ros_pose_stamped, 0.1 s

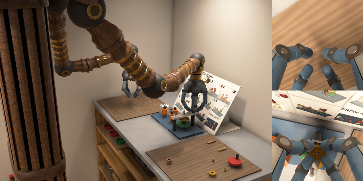R 745 4 119, -1 0 -100, -54 -84 0, 24, tips 0 -22 178, 21 0 178, 0 21 178, -22 -1 178. L 551 392 108, 0 0 -100, -97 -25 0, 33, tips 0 26 178, 27 0 179, 0 -26 178, -27 0 179. Base. Camera -221 -1219 826, 41 83 -36, 89 -45 -1
right_pose: {position: {x: 0.7448, y: 0.0038, z: 0.1190}, orientation: {x: 0.959, y: -0.282, z: -0.002, w: 0.001}}
right_gripper: {position: 0.0238}
right_thumb: {thumb_x: 0.0000, thumb_y: -0.0224, thumb_z: 0.1779}
right_index: {index_x: 0.0213, index_y: 0.0000, index_z: 0.1778}
right_middle: {middle_x: 0.0001, middle_y: 0.0210, middle_z: 0.1781}
right_ring: {ring_x: -0.0221, ring_y: -0.0005, ring_z: 0.1775}
left_pose: {position: {x: 0.5508, y: 0.3922, z: 0.1078}, orientation: {x: 0.791, y: -0.612, z: 0.000, w: 0.001}}
left_gripper: {position: 0.0332}
left_thumb: {thumb_x: 0.0000, thumb_y: 0.0264, thumb_z: 0.1784}
left_index: {index_x: 0.0269, index_y: 0.0001, index_z: 0.1791}
left_middle: {middle_x: 0.0003, middle_y: -0.0264, middle_z: 0.1785}
left_ring: {ring_x: -0.0268, ring_y: -0.0002, ring_z: 0.1787}
base: {forward: 0.0000, left: 0.0000, turn_left: 0.000}

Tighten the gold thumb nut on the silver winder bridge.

right_pose: {position: {x: 0.7444, y: 0.0036, z: 0.1200}, orientation: {x: 0.960, y: -0.280, z: -0.002, w: 0.003}}
right_gripper: {position: 0.0085}
right_thumb: {thumb_x: 0.0000, thumb_y: -0.0163, thumb_z: 0.1748}
right_index: {index_x: 0.0123, index_y: 0.0011, index_z: 0.1728}
right_middle: {middle_x: -0.0009, middle_y: 0.0111, middle_z: 0.1732}
right_ring: {ring_x: -0.0141, ring_y: -0.0005, ring_z: 0.1735}
left_pose: {position: {x: 0.5506, y: 0.3925, z: 0.1078}, orientation: {x: 0.791, y: -0.612, z: 0.000, w: 0.000}}
left_thumb: {thumb_x: 0.0000, thumb_y: 0.0263, thumb_z: 0.1784}
left_index: {index_x: 0.0273, index_y: 0.0001, index_z: 0.1796}
left_middle: {middle_x: 0.0004, middle_y: -0.0263, middle_z: 0.1784}
left_ring: {ring_x: -0.0262, ring_y: -0.0001, ring_z: 0.1786}
base: {forward: 0.0001, left: -0.0001, turn_left: 0.000}
